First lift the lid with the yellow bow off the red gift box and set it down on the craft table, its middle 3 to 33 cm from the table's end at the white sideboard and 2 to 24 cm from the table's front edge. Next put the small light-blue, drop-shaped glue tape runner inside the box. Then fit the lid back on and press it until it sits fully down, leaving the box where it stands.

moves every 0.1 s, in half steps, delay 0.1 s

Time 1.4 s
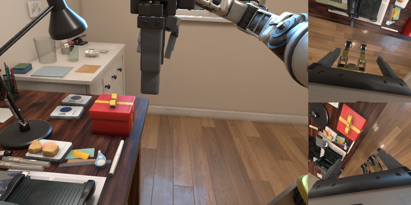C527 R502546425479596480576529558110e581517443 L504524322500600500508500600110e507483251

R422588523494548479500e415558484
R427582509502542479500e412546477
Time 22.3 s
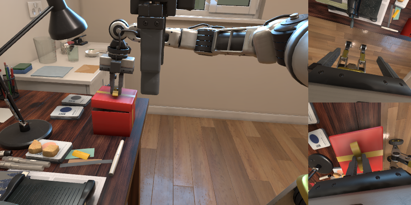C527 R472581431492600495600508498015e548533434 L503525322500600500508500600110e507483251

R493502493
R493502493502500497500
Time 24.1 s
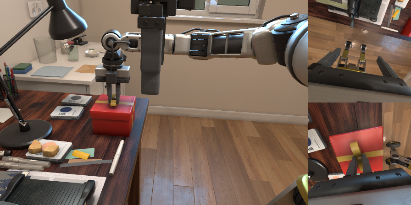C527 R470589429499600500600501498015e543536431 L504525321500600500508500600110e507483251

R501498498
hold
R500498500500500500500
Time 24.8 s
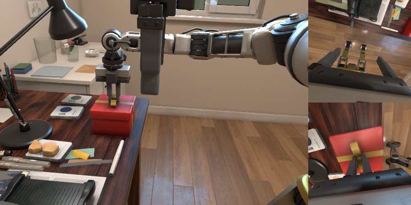C527 R470589429499600500600501498015e543536431 L503525322500600500508500600110e507483251

R500500500500500500540
R500500500500500500511
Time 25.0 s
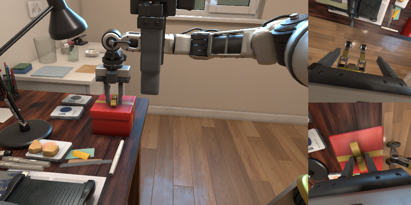C527 R470589429499600500600501498049e543536431 L503525322500600500508500600110e507483251

R498494499
R497476501
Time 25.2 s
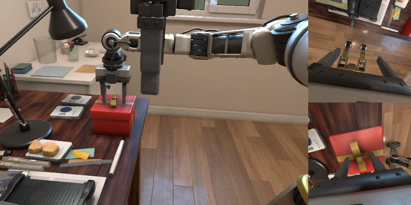C527 R470589429499600500600501498060e543536431 L503525322500600500508500600110e507483251

R501456503
R508438506
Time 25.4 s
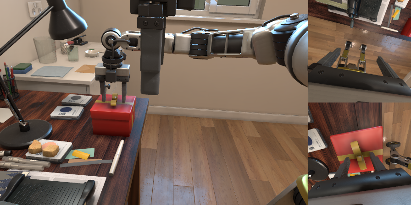C527 R470587429499600500600501498060e543535431 L503525322500600500508500600110e507483251

R517430504
R530430498
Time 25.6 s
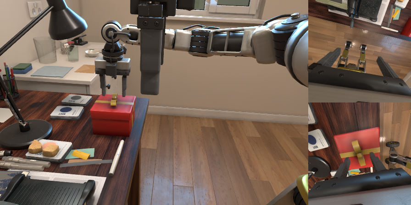C527 R471580429499600500600501498060e543533432 L503525322500600500508500600110e507483251

R536438493
R535454494
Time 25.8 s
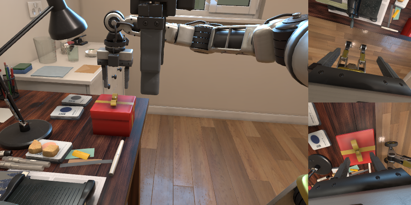C527 R474573429499600501600502498060e545530433 L503525322500600500508500600110e507483251

R526472498
hold
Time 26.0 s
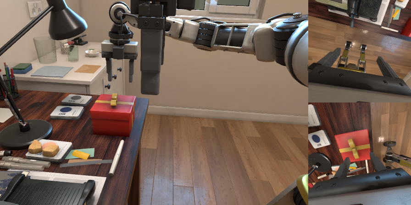C527 R477567429498600501600502498060e548529435 L503525321500600500508500600110e507483251

R503498499
R500500500
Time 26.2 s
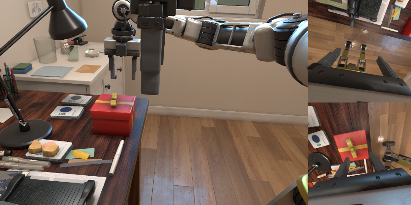C527 R479566429498600501600502498060e549528436 L503525322500600500508500600110e507483251

hold
hold
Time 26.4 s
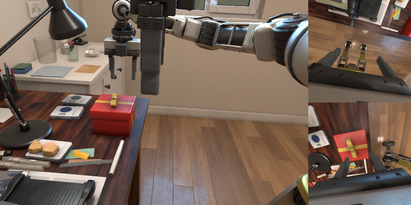C527 R479566429499600500600501498060e549528436 L503525322500600500508500600110e507483251

hold
hold
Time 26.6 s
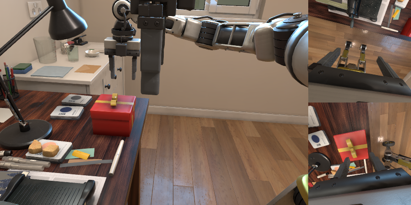C527 R479566429499600500600501498060e549528436 L503525322500600500508500600110e507483251

hold
hold
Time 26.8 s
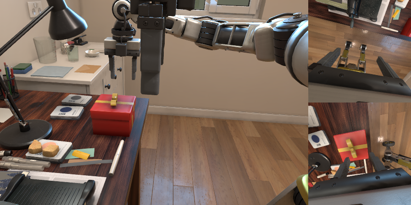C527 R479566429499600500600501498060e549528436 L503525322500600500508500600110e507483251

hold
hold
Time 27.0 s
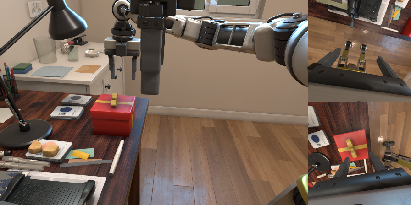C527 R479566429499600500600501498060e549528436 L503525322500600500508500600110e507483251

done
